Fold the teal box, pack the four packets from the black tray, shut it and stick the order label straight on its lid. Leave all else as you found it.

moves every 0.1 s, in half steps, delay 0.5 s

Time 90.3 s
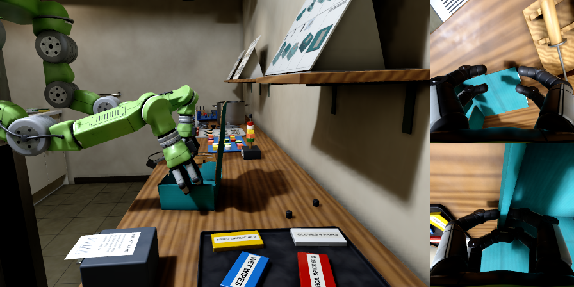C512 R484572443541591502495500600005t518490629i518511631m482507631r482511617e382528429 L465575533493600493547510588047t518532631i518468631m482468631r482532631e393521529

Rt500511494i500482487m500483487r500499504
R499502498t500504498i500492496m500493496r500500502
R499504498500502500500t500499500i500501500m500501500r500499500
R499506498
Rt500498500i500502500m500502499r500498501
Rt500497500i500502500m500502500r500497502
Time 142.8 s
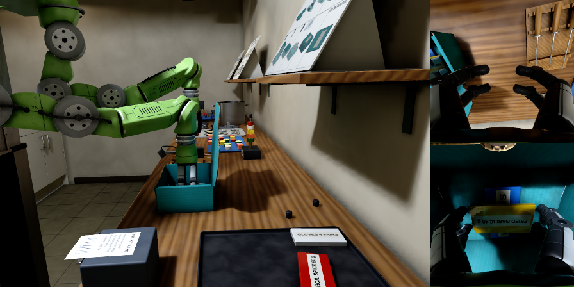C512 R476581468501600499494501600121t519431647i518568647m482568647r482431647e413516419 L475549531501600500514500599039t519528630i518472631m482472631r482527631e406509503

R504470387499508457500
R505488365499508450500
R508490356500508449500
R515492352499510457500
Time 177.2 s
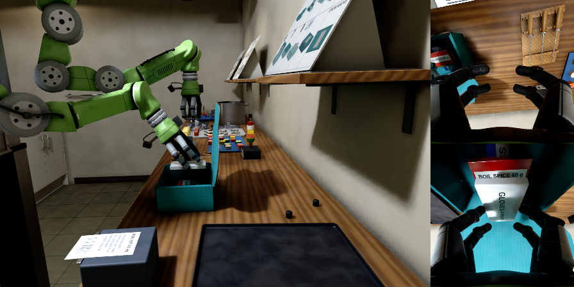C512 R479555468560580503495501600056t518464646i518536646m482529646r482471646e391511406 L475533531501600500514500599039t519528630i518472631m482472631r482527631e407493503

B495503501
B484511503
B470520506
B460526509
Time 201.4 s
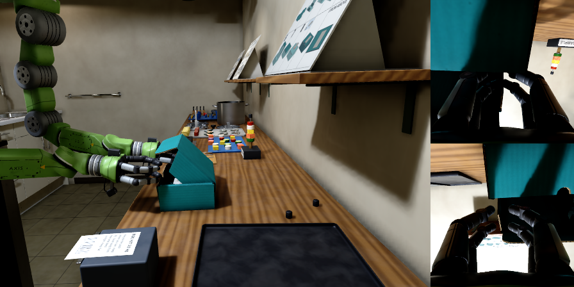C512 R454559446599515502499497600023t518480646i518519647m482519646r482480646e339528393 L470561495599514510490504599000t518506646i518493645m482493646r482506646e338531513

R527472412494512551500t500498500i500502500m500502500r500499500
R536464446494498551500
R544458478494484551500e556474555 Le500498500
R550456496497476554500t500498500i500502500m500503500r500498500e593470549 Le498498501
R557452498496472562500i500502500
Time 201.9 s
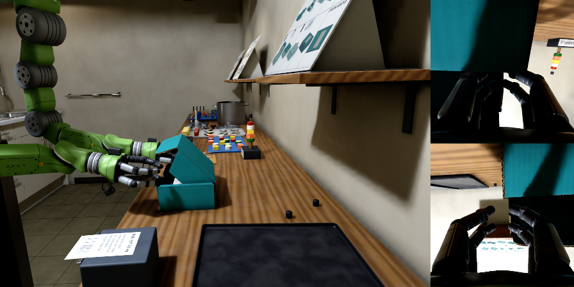C512 R457558434596528492508499600023t518480646i518519647m482519646r482480646e334525396 L470561495599514509490504599000t518506646i518493645m482493646r482506646e338531513

R566448499495466571500t500498500i500503500m500503500r500497500
R562440501493460572500
R553438506492456567500t500498500i500503500m500503500r500497500
R530444525487446554500t500495500i500505500m500505500r500494500
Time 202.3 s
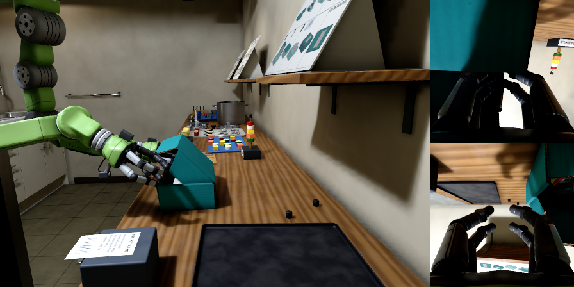C512 R463553424582556492506505600026t518478646i518521647m482521646r482479646e338522404 L470561495599514510490504599000t518506646i518493645m482493646r482506646e338531513

R503448546484434538500t500498500i500502500m500502500r500497500
R481456563486426524500t500493500i500507500m500507500r500493500
R469460571488420517500t500498500i500503500m500503500r500498500
R467464577488418514500t500493500i500507500m500507500r500493500
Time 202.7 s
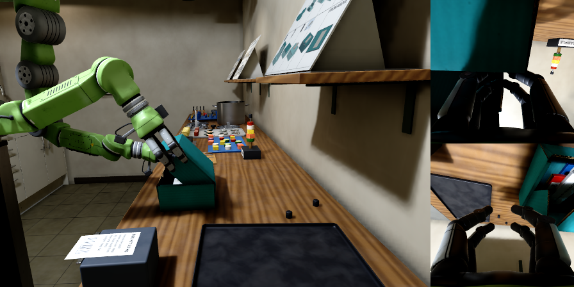C512 R476542424543590506475505597031t518476646i518524647m482524646r482476646e381509412 L470561495599514510490504599000t518506645i518493645m482493646r482506646e338530513

R472468584488420514500t500498500i500502500m500502500r500498500
R479484596490428516500t500493500i500507500m500507500r500493500e535448547
R488502607492436519500t500498500i500503500m500502500r500498500e542444556 Le502496499
R493518613492440522500t500493500i500507500m500507500r500493500
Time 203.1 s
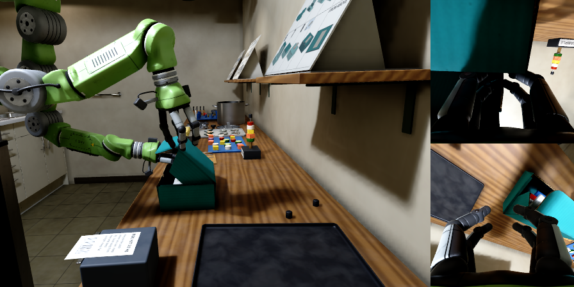C512 R475533434516598510432503574043t518470646i518529647m482529646r482471646e395497416 L470561495599514510490504599000t518506646i518493645m482493646r482506646e338530513

R496524611492444519500t500492500i500509499m500509500r500491500
R499516575494464512500i500508500
R497506531498486504500
hold
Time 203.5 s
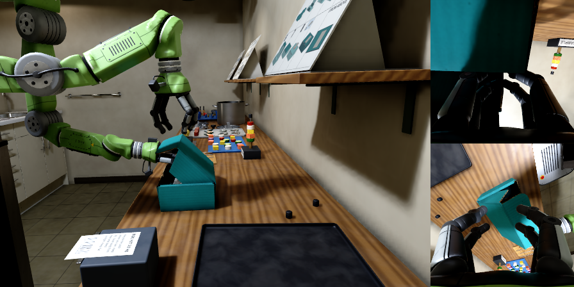C512 R469528449502600507405500532051t518466646i518533647m482533646r482467646e400490423 L470561495599514510490504599000t518506646i518493645m482493646r482506646e338530513

hold
hold
hold
R499500498
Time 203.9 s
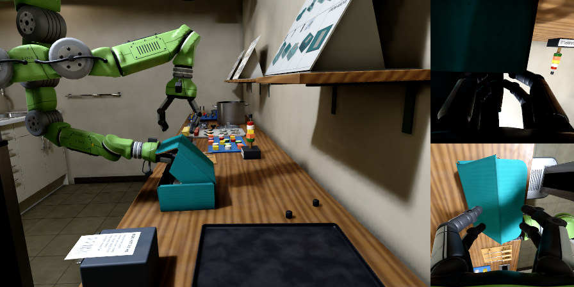C512 R468531470486599498401486494070t518457646i518543647m482543646r482457646e410481436 L470561495599514509490504599000t518506646i518493645m482493646r482505646e338530513

R500500497
hold
hold
hold
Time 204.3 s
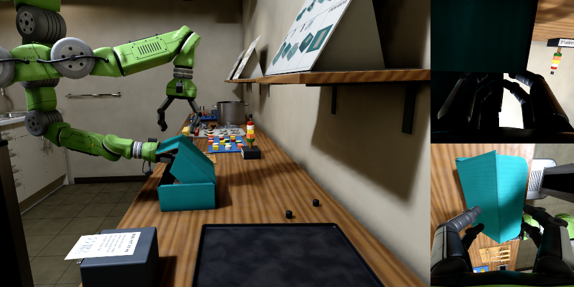C512 R468531469487599499401487494071t518456646i518544647m482544646r482456646e410482436 L470561495599514510490504599000t518506645i518493645m482493646r482505646e338530513

R492532499502500493500t500501500i500499500m500499500r500501500
R486562498504500489500t500503500i500498500m500497500r500503500
R486560498t500505500i500495500m500495500r500505500
R493534498501500494500t500505500m500495500r500505500
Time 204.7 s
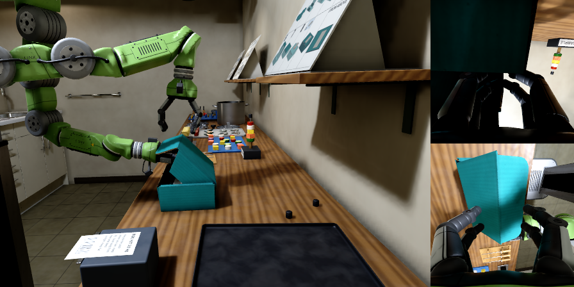C512 R468532469487599499401487495071t518456646i518544647m482544646r482456646e410482436 L470561495599514509490504599000t518506646i518493645m482493646r482505646e338530513

Rt500501500i500499500m500498500r500502500
R497504500t500506499i500491499m500490499r500510499
Rt500512498i500483497m500483497r500517497
Rt500500501i500499500m500500501r500499501
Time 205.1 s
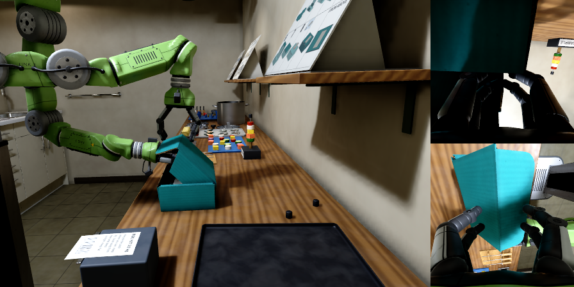C512 R467540469491600501401491494068t518458646i518543647m482542646r482458646e407488435 L470561495599514509490504599000t518506646i518493645m482493646r482505646e338530513

Rt500495501m500507501r500493501
Ri500509501m500511502
Ri500504500m500504500 Lt500485491i500519491m500522488r500480489
Ri500501500 Lt500495498i500506498m500507498r500494498
